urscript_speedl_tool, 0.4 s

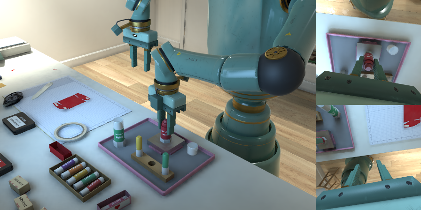R -54 386 944, 0 100 -1, -76 0 65, 48. L 29 491 729, 1 100 -1, 61 -1 -79, 29. Camera 1297, 0 50 87, 100 -1 0

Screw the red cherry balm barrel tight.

speedl(in_tool([0.000, 0.000, 0.000, 0.00, 0.00, 0.00]), a=5) # right
rq_move(145) # right
speedl(in_tool([0.000, 0.001, 0.001, 0.00, -0.02, 1.50]), a=5) # left
rq_move(202) # left
